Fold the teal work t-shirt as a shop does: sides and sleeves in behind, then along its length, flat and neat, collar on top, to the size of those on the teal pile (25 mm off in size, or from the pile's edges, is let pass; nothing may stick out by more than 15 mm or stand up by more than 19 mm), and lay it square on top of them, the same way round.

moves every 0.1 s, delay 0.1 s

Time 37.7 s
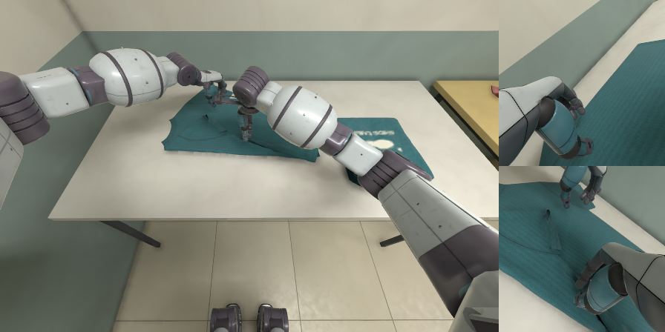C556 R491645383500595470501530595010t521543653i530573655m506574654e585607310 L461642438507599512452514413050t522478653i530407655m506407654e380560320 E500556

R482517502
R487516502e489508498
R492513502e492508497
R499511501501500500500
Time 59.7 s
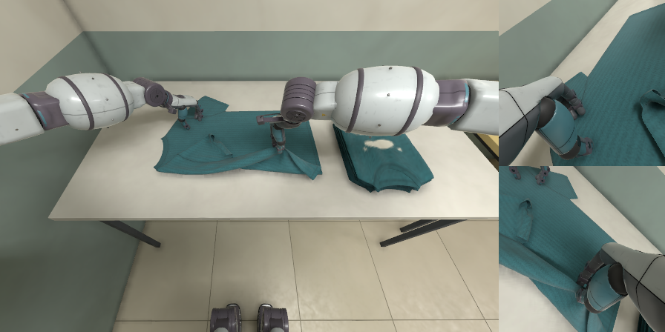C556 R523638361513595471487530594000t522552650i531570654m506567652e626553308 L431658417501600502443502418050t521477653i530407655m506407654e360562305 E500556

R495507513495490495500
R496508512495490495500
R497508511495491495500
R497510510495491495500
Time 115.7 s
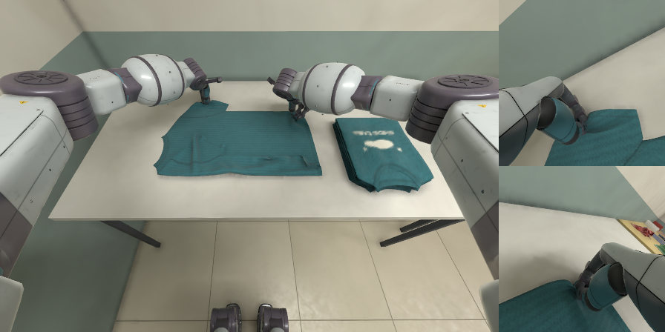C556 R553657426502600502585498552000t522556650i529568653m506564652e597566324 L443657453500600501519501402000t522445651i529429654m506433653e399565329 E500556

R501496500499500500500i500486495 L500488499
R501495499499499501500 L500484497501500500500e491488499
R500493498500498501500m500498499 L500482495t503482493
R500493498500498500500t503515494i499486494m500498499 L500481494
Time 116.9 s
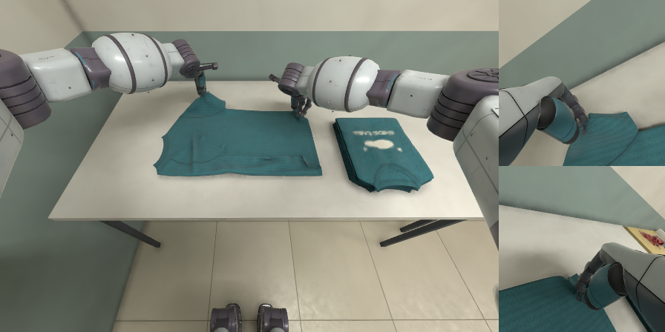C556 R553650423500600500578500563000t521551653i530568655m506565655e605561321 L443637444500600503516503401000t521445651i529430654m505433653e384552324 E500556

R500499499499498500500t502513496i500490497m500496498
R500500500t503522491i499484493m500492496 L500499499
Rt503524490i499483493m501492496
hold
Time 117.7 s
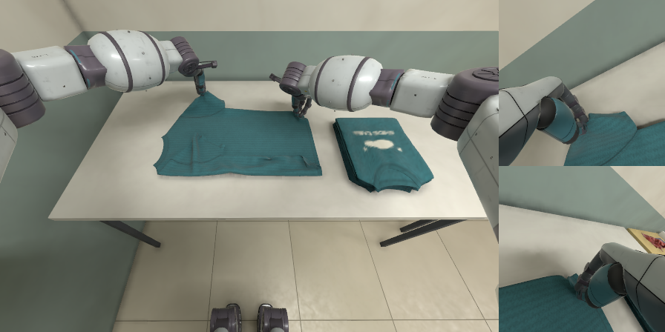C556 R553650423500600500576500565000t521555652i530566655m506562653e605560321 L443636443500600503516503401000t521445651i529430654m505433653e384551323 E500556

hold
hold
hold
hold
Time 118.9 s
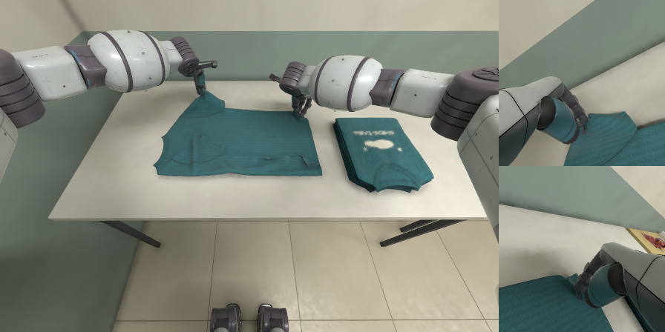C556 R553650423500600500576500565000t521555652i530566655m506562653e605560321 L443636443500600503516503401000t521445651i529430654m505433653e384551323 E500556

hold
hold
hold
hold
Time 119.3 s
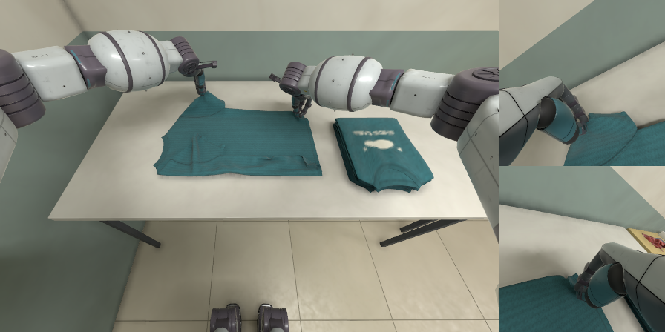C556 R553650423500600500576500565000t521555652i530566655m506562653e605560321 L443636443500600503516503401000t521445651i529430654m505433653e384551323 E500556

hold
hold
hold
hold
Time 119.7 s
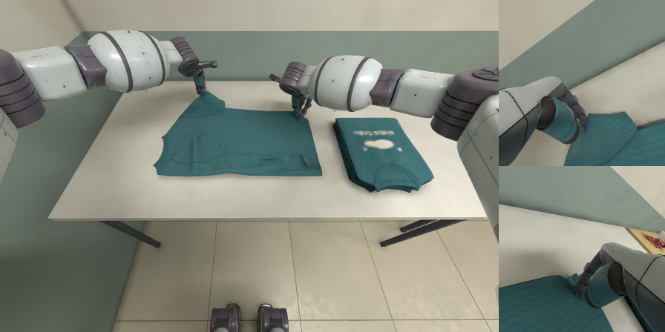C556 R553650423500600500576500565000t521555652i530566655m506562653e605560321 L443636443500600503516503401000t521445651i529430654m505433653e384551323 E500556

hold
hold
hold
hold
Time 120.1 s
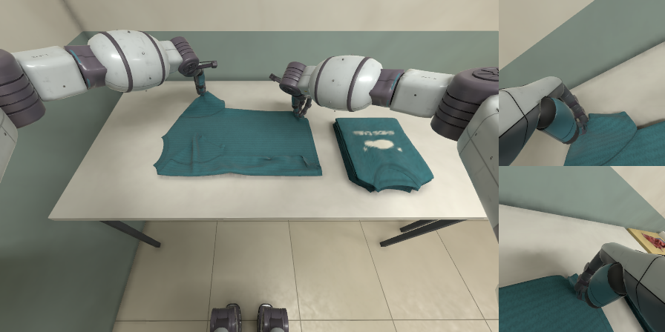C556 R553650423500600500576500565000t521555652i530566655m506562653e605560321 L443636443500600503516503401000t521445651i529430654m505433653e384551323 E500556

hold
hold
hold
hold
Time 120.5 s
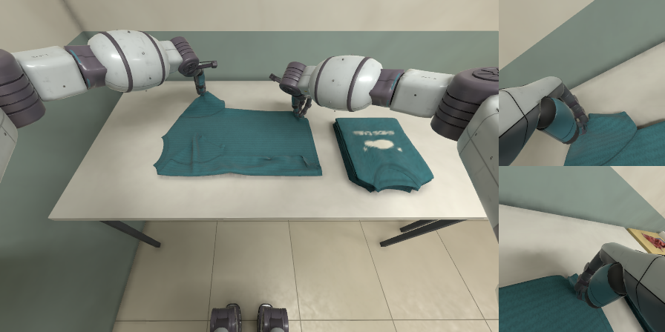C556 R553650423500600500576500565000t521555652i530566655m506562653e605560321 L443636443500600503516503401000t521445651i529430654m505433653e384551323 E500556

hold
hold
hold
hold
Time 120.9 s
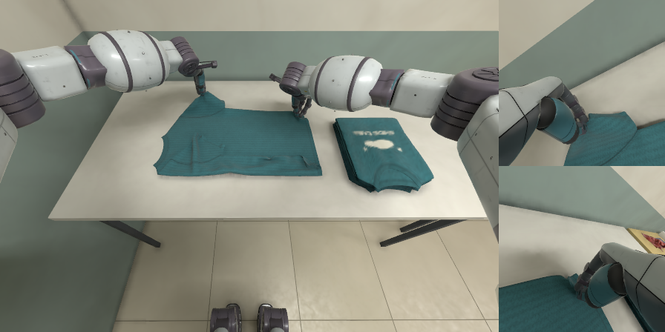C556 R553650423500600500576500565000t521555652i530566655m506562653e605561321 L443636443500600503516503401000t521445651i529430654m505433653e384551323 E500556

hold
hold
hold
hold
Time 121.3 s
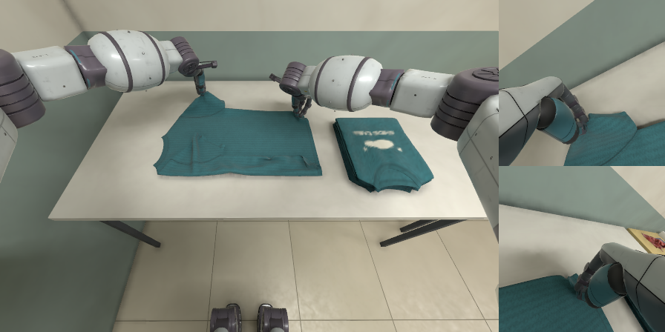C556 R553650423500600500576500565000t521555652i530566655m506562653e605561321 L443636443500600503516503401000t521445651i529430654m505433653e384551323 E500556

hold
hold
hold
hold
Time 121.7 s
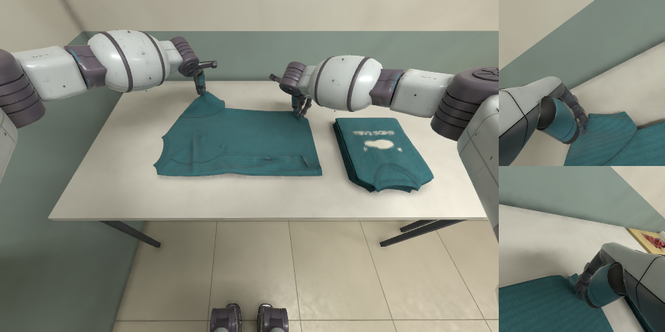C556 R553650423500600500576500565000t521555652i530566655m506562653e605561321 L443636443500600503516503401000t521445651i529430654m505433653e384551323 E500556

hold
hold
hold
Lm501505498
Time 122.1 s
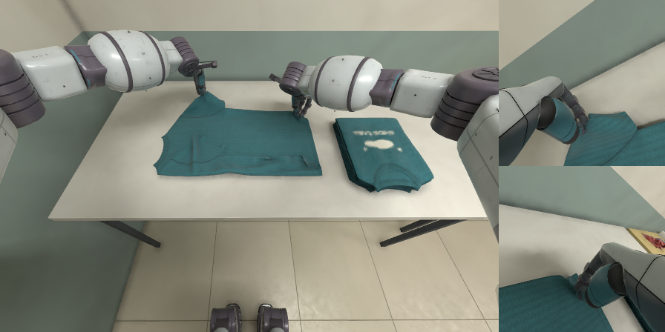C556 R553650423500600500576500565000t521555652i530566655m506562653e605561321 L443636443500600503516503401000t521445651i529430654m505433653e384551323 E500556

hold
hold
hold
hold
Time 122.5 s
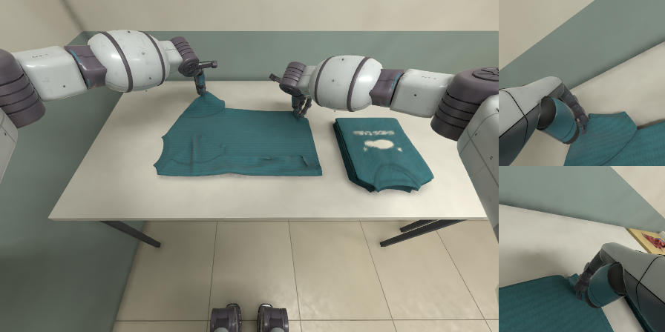C556 R553650423500600500576500565000t521555652i530566655m506562653e605561321 L443636443500600503516503401000t521445651i529430654m506433653e384551323 E500556

hold
hold
hold
hold
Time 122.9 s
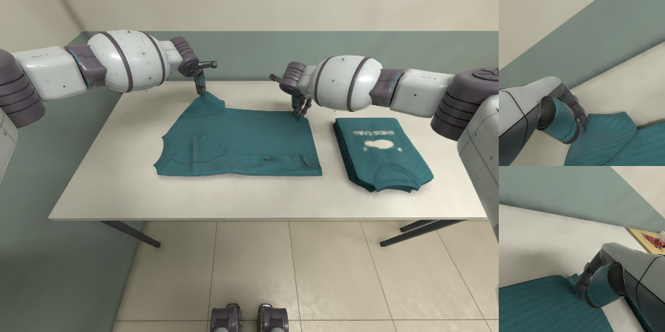C556 R553650423500600500576500565000t521555652i530566655m506562653e605561321 L443636443500600503516503401000t521445651i529430654m506433653e384551323 E500556

hold
hold
hold
hold
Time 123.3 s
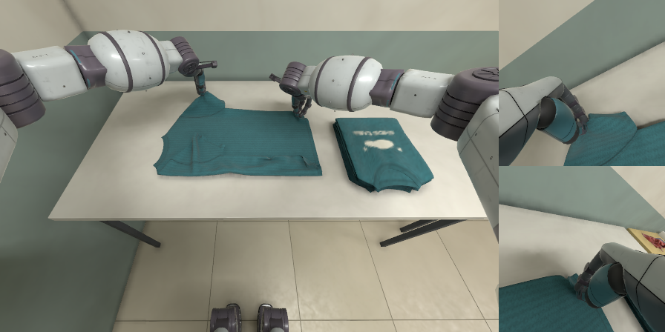C556 R553650423500600500576500565000t521555652i530566655m506562653e605561321 L443636443500600503516503401000t521445651i529430654m506433653e384551323 E500556

hold
hold
hold
hold
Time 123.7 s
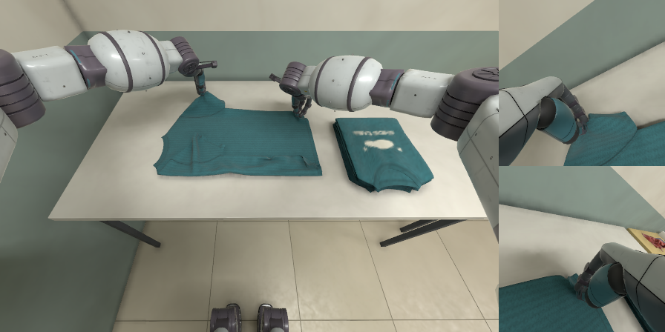C556 R553650423500600500576500565000t521555652i530566655m506562653e605561321 L443636443500600503516503401000t521445651i529430654m506433653e384551323 E500556

hold
hold
hold
hold
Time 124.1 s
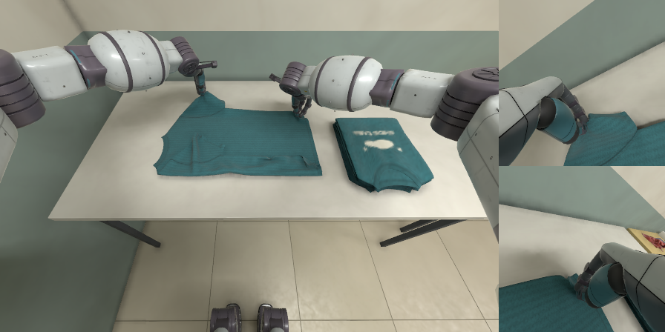C556 R553650423500600500576500565000t521555652i530566655m506562653e605561321 L443636443500600503516503401000t521445651i529430654m506433653e384551323 E500556

hold
hold
hold
hold
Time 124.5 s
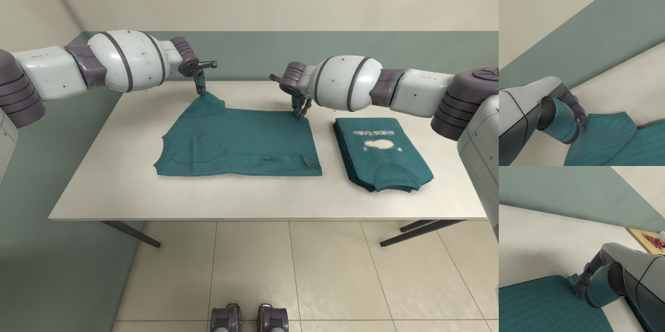C556 R553650423500600500576500565000t521555652i530566655m506562653e605561321 L443636443500600503516503401000t521445651i529430654m506433653e384551323 E500556

hold
hold
hold
hold
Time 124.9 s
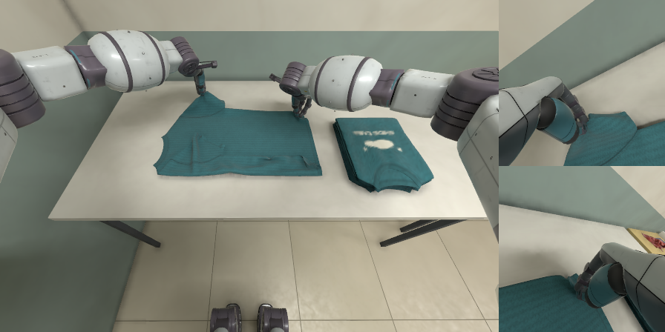C556 R553650423500600500576500565000t521555652i530566655m506562653e605561321 L443636443500600503516503401000t521445651i529430654m506433653e384551323 E500556

hold
hold
hold
hold
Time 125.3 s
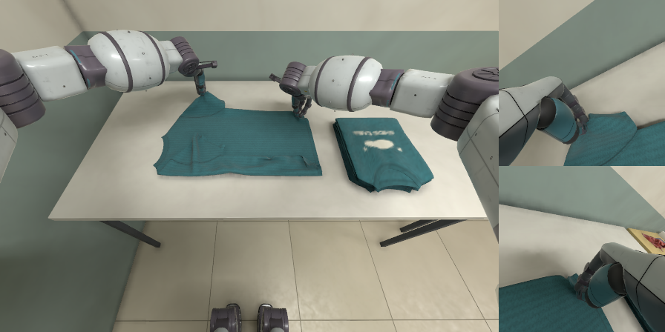C556 R553650423500600500576500565000t521555652i530566655m506562653e605561321 L443636443500600503516503401000t521445651i529430654m506433653e384551323 E500556

hold
hold
hold
hold
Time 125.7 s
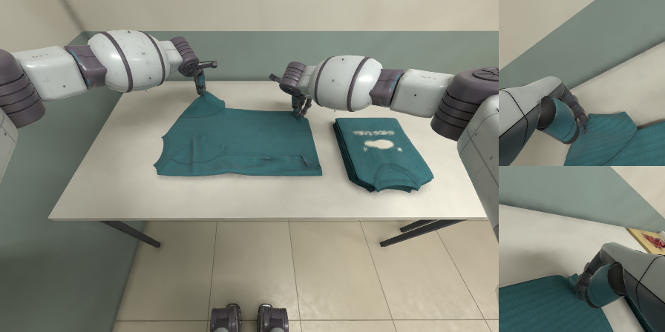C556 R553650423500600500576500565000t521555652i530566655m506562653e605561321 L443636443500600503516503401000t521445651i529430654m506433653e384551323 E500556

hold
hold
hold
hold
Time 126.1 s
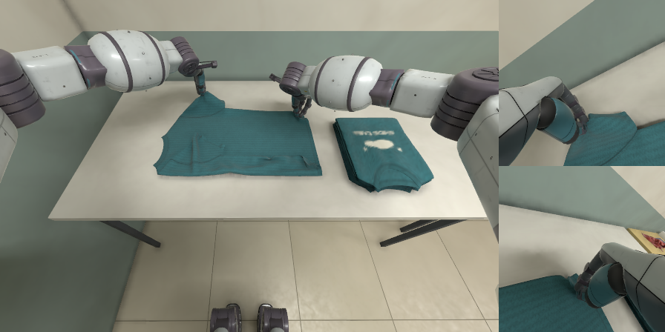C556 R553650423500600500576500565000t521555652i530566655m506562653e605561321 L443636443500600503516503401000t521445651i529430654m506433653e384551323 E500556

hold
hold
hold
R499500502500502500500t503519492i499486494m500496498
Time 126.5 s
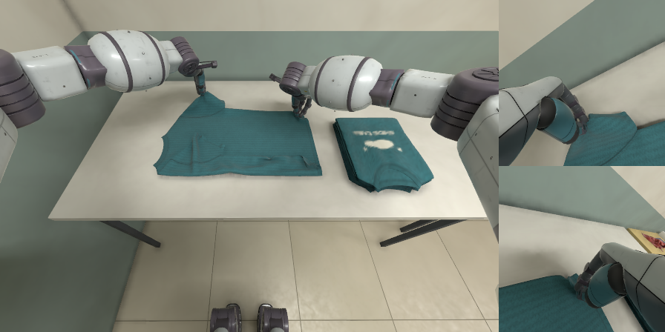C556 R553650423500600500576500565000t521555652i530566655m506562653e605561321 L443636443500600503516503401000t521445651i529430654m506433653e384551323 E500556

R499500504501504500500t502510496i499492496m500499499
R498501506501506499500t501495500i499502499m500507501
R499501507500508499500t500494501i499501500m500505501
R497501508500509500500t500492501i500504500m500507501
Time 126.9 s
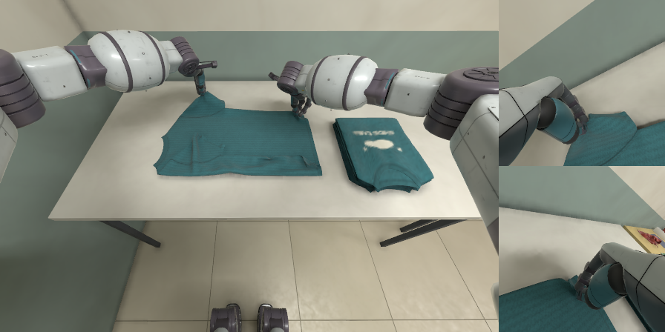C556 R552650425500600500582500557000t521551652i530567654m506567654e601562323 L443636443500600503516503401000t521445651i529430654m506433653e384551323 E500556

R498501508500509499500i500503500
R498502507501508499500t500493500i500506500m500506500
R498503506501507499500t500497500i500502500m500502500
R498503505500506499500t500495500i500504500m500504500
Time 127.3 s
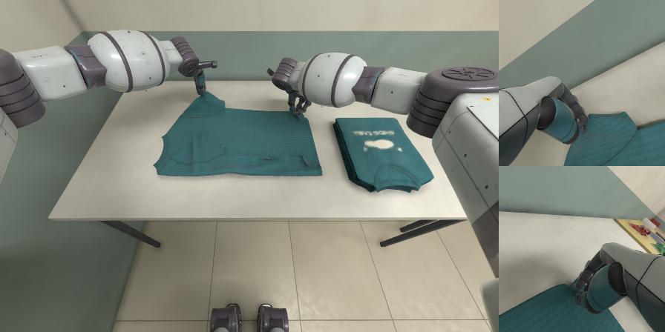C556 R552651428501600501588499547008t521544653i530572654m506572654e594563326 L443636443500600503516503401000t521445651i529430654m506433653e384551323 E500556

R499503504500505499500t501494500i500506500m500506500
R500504502t501491501i500510501m500510501
R500506501500502500500t500489501i500511501m500511501
R500506500t500489500i500511500m500511500
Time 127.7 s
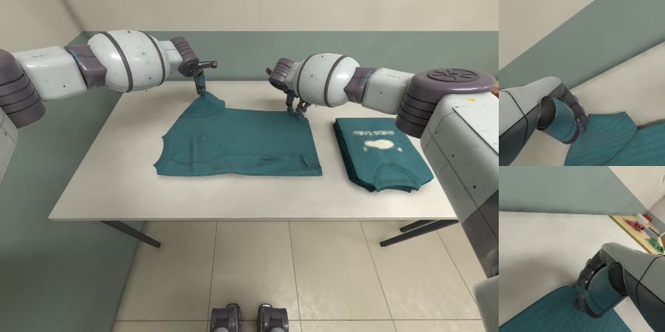C556 R551653429501600500591499542027t521535653i530582655m506582655e591565327 L443636443500600503516503401000t521445651i529430654m506433653e384551323 E500556

R500507500t500489500i500510500m500510500
R500508500
R500508500
R500506500
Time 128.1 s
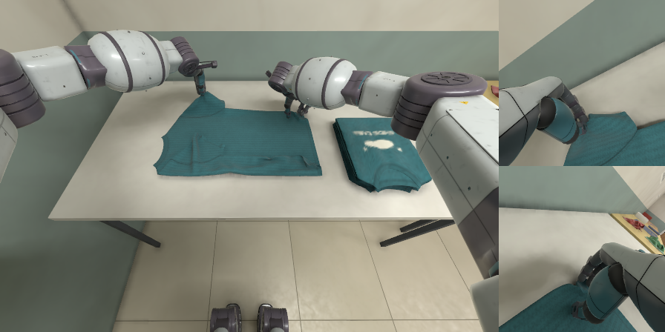C556 R551656429501600500591499542047t521524653i530591655m506592655e589566327 L443636443500600503516503401000t521445651i529430654m506433653e384551323 E500556

R500505500
hold
R500503500500501500500
R500503500
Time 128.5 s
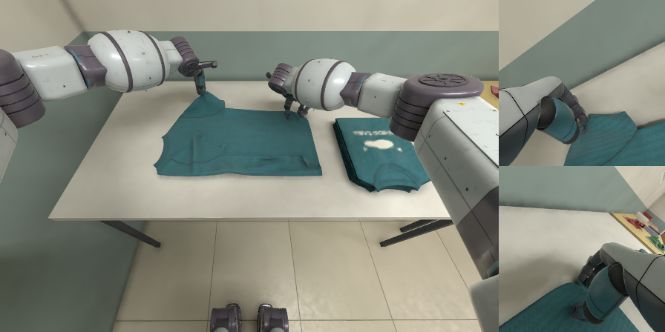C556 R551657430501600500591499541047t521524653i530592655m506592655e589567328 L443636443500600503516503401000t521445651i529430654m506433653e384551324 E500556

hold
hold
hold
Rm500501500
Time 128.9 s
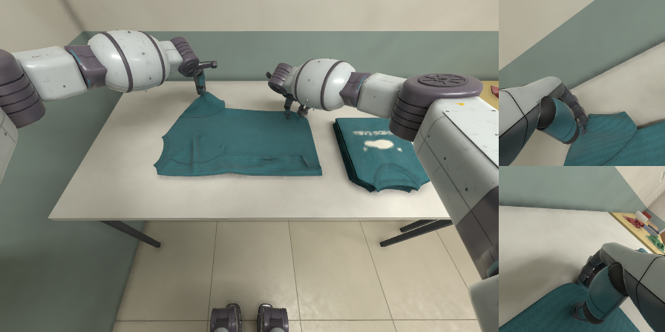C556 R551657429501600500591499541047t521524653i530592655m506592655e589567327 L443636443500600503516503401000t521445651i529430654m506433653e384552324 E500556

hold
Rt501499500
hold
hold
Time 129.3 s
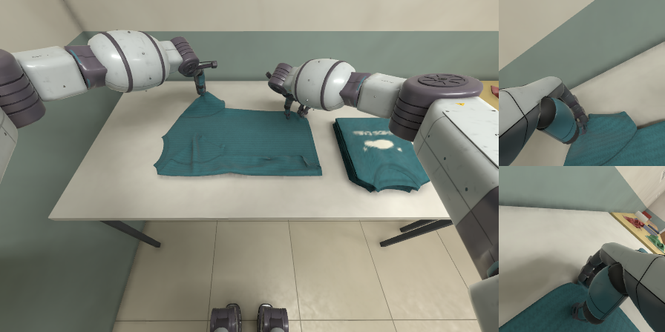C556 R551657429501600500591499541048t521524653i530592655m506592654e589567327 L443636443500600503516503401000t521445651i529430654m506433653e384551324 E500556

hold
hold
Rt502500500
hold
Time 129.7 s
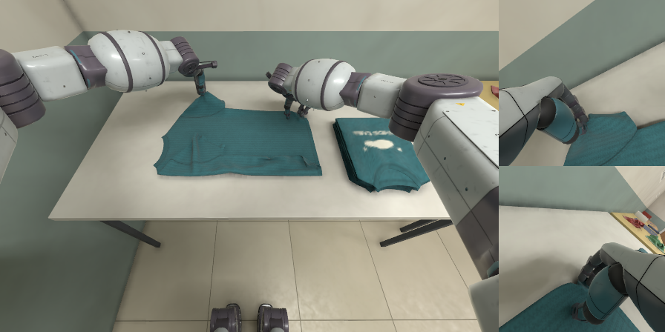C556 R552657429501600500591499541048t521524653i530592655m506592654e589567327 L443636443500600503516503401000t521445651i529430654m506433653e384551324 E500556

Rm499500500
hold
hold
hold
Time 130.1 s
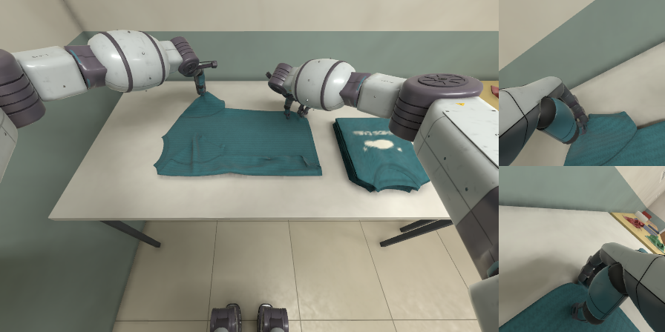C556 R551657429501600500591499541048t521524653i530592655m505592654e589567327 L443636443500600503516503401000t521445651i529430654m506433653e384551324 E500556

hold
Rm501500500
Rt501499500
hold
